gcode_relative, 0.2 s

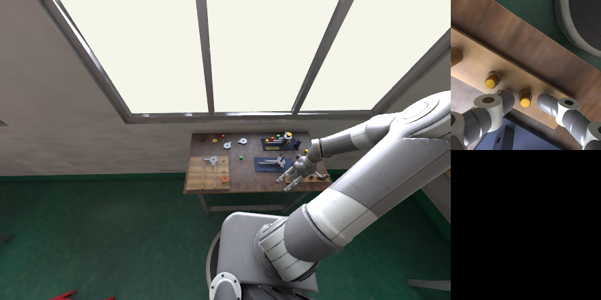R 448 -213 793, 0 0 -100, -59 81 0, 24, tips 0 -25 176, 30 125 157, 0 23 178, -30 125 157. Base. Camera 13 164 1595, 59 6 -81, 10 -100 0

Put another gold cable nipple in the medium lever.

G91 G1 X0.0 Y0.0 Z0.0 A0.0 B0.0 C0.0 S14.8
M100 (thumb) 0.0 4.9 -0.1
M100 (middle) 0.0 -5.3 0.0
